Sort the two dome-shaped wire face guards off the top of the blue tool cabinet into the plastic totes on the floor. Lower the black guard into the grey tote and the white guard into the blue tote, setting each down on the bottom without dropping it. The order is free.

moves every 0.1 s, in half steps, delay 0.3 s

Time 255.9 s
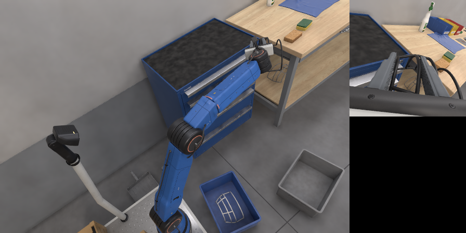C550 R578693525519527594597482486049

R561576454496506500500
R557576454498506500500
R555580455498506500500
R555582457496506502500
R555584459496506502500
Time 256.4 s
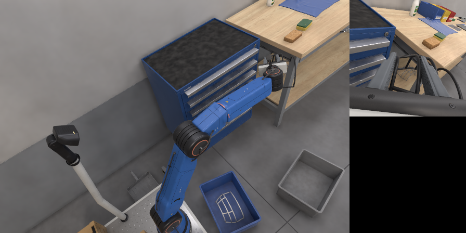C550 R595714512524529593596482481049

R555582459498508500500
R550584461498506500500
R550584461498506502500
R551584459496506502500
R550586461496506500500
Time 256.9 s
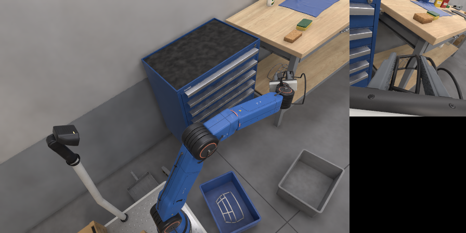C550 R611737501529530591595483475049

R548586461496506500500
R546590463496508502500
R546586461
R546588463496506502500
R546588461496508502500
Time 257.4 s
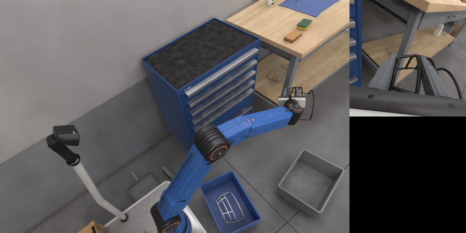C550 R625762490533533588594484471049

R544588462496508502500
R544592462494506501500
R544590462494506501500
R542590462494506501500
R540590462494508501500
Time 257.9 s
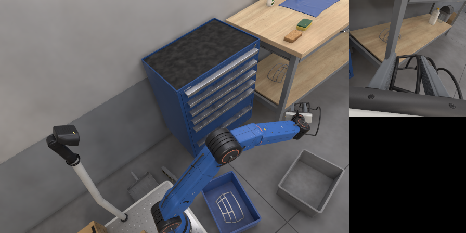C550 R638788480537537585593485465049

R540590460494508503500
R538592462494508503500
R538594462492506503500
R536592462492506503500
R536592460492508503500
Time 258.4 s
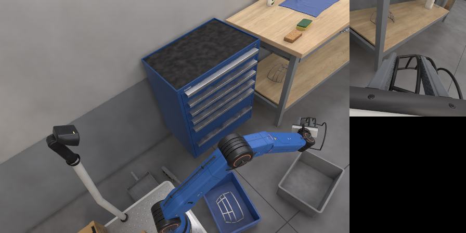C550 R650814469541543581591486461049

R534594461489508505500
R532596463489508505500
R532594461487508505500
R530596461487508505500
R526594463487508505500
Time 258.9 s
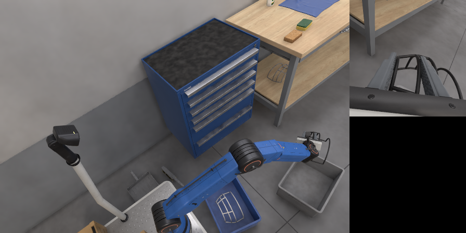C550 R660841459544551574589487456049

R521584468487508505500
R517568474489506505500
R512548481492504501500
R505528488494502499500
R501510494496502500500
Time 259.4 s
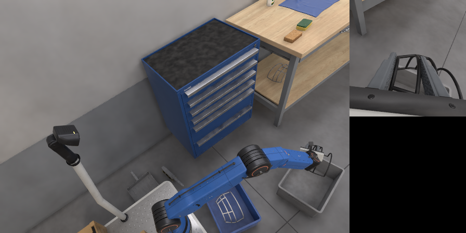C550 R667867450545560565587487452049

hold
hold
R500492500498500500500
hold
hold
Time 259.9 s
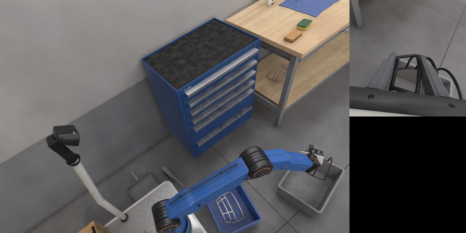C550 R668874448546563563586487450049

hold
hold
R498492502
hold
R498492502
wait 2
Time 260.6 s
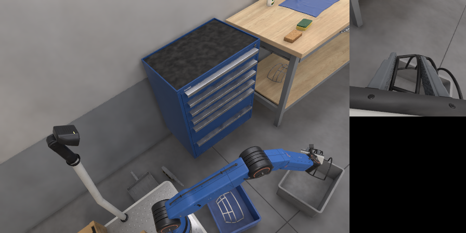C550 R669874448546563563586487450049

hold
R504506498
R508520497498502500500
R515544495496504502500
R519562494494504503500
R519584490491506505500
